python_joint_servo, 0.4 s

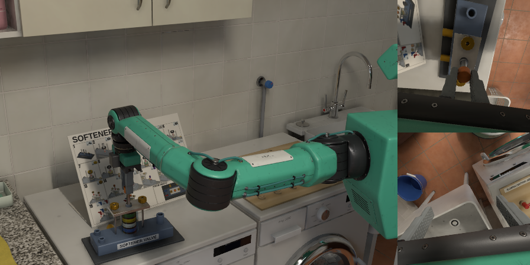R joints 81 66 -61 121 98 -110 56, 461 -332 216, 0 0 -100, 0 100 0, 110. L joints 77 115 -72 94 -83 96 -98, 263 766 190, 1 -1 -100, -97 -22 -1, 21. Torso joints 606. Base. Camera -1030 911 869, 90 -25 -37, -26 -97 2
right.servo_j([1.416, 1.156, -1.065, 2.120, 1.713, -1.913, 0.973])
right.gripper.move(0.110)
left.servo_j([1.347, 2.014, -1.249, 1.634, -1.456, 1.673, -1.704])
left.gripper.move(0.021)
torso.move(0.606)
base.move(0.000, 0.000, 0.000)

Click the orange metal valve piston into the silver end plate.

left.servo_j([1.344, 2.015, -1.271, 1.637, -1.457, 1.649, -1.705])
left.gripper.move(0.010)
